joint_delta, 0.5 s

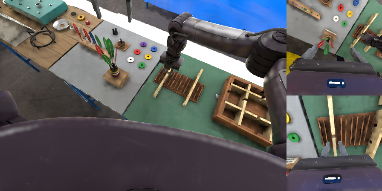R joints 86 11 -106 63 -73 3 165, 559 -60 75, 0 0 -100, -37 -93 0, 28. L joints 130 23 -126 76 -83 39 133, 564 198 364, 0 0 -100, 0 -100 0, 110. Torso joints 817. Base. Camera 118 11 660, 42 7 -91, 17 -99 0

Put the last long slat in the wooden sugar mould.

R459481486455534487479500 B500500500
